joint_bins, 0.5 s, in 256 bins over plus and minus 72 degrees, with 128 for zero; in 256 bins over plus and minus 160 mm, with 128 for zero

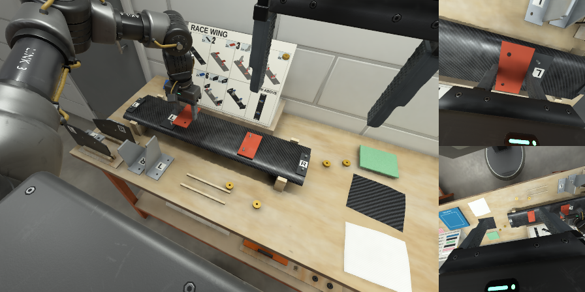R joints 145 0 -83 100 -83 55 -163, 316 22 542, 0 0 -100, 0 100 0, 110. L joints 102 41 -121 84 -68 12 135, 567 385 153, -1 -1 -100, -2 100 -1, 57. Torso joints 809. Base. Head 26 52. Camera 118 33 677, 55 27 -79, 44 -90 0

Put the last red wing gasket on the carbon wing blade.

128 128 128 128 128 128 128 255 126 125 128 122 128 130 126 112 128 128 128 128 128 128
